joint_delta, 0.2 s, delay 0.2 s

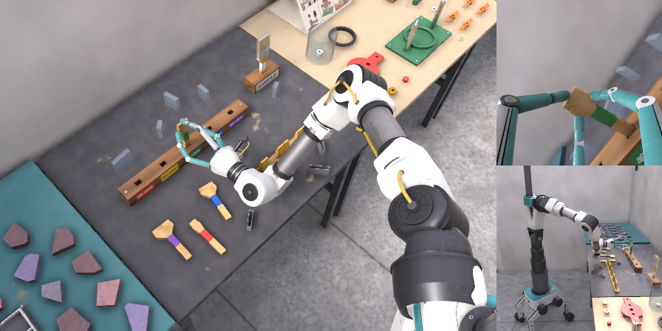R joints 51 76 -106 99 -37 -82 -40, 560 -611 144, 77 -63 0, -2 -2 -100, 34, tips 0 -23 199, 20 13 199, -21 12 199. Torso joints 369. Base. Camera 307 160 1188, 5 -53 -84, -100 -10 0

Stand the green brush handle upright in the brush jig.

R481476497466496494524485t500511497i487491495m514493495 B500500500
